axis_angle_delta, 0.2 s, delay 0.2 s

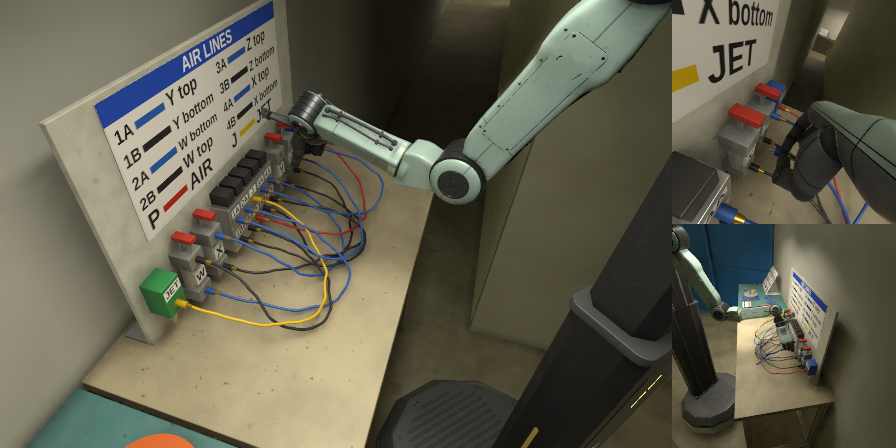R 668 218 131, 23 20 -95, 67 -74 1, 0, tips 23 43 129, 24 68 130, 8 54 75, -14 52 67. Base. Camera -246 604 762, 66 -36 -66, -48 -88 0

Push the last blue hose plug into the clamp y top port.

position: 1.8 1.8 0.1; rotation: -0.65 0.70 -0.30 1.7; thumb: 0.2 1.1 -0.5; index: 0.2 -1.1 -0.6; middle: 0.0 0.0 0.1; ring: 0.0 0.0 0.0
base: 0.0 0.0 0.0
